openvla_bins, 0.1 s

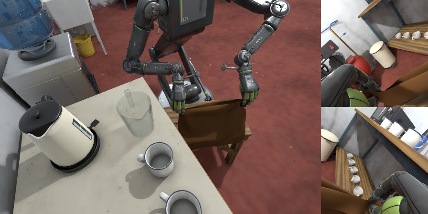R 115 21 886, 10 89 45, -11 46 -88, 0, tips 14 45 121, 20 59 126, 4 55 125, -12 49 122, -28 51 109. L 440 -29 874, 14 82 56, -7 -55 83, 0, tips 13 -48 121, 24 -57 127, 4 -57 127, -13 -48 122, -27 -49 110. Camera 1375, -12 -64 -76

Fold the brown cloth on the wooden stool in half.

126 122 145 137 126 126 0 128 128 128 128 128 128 128 128 128 128 128 128 128 128 128 127 123 145 134 126 128 0 128 128 128 128 128 128 128 128 128 128 128 128 128 128 128
